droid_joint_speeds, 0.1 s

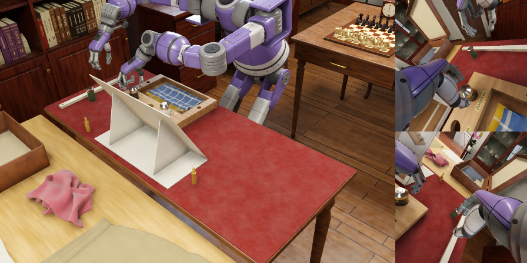R joints 121 82 -90 111 -105 57 -154, 515 -357 143, 0 0 -100, 99 12 0, 42, tips 15 20 124, 24 77 125, 6 77 125, -10 41 66. L joints 112 4 -87 92 50 -71 58, 503 -175 99, 0 0 -100, -82 57 0, 50, tips 15 -14 124, 24 -79 126, 6 -79 125, -10 -40 66. Torso joints 370. Base. Camera 1341 1095 935, -55 -59 -59, -70 71 -5

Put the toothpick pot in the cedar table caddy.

[0.59, -0.58, -0.90, -0.66, -0.08, -0.30, 0.32, 0.53, 0.000, 0.000, 0.000, 0.000, 0.000, 0.000, 0.000, 0.000, 0.000, 0.000, 0.000, 0.000, 0.26, 0.33, 0.26, 0.38, 0.35, -0.30, -0.06, 0.48, 0.000, 0.000, 0.000, 0.000, 0.000, 0.000, 0.000, 0.000, 0.000, 0.000, 0.000, 0.000, -0.013, 0.000, 0.000, 0.00]
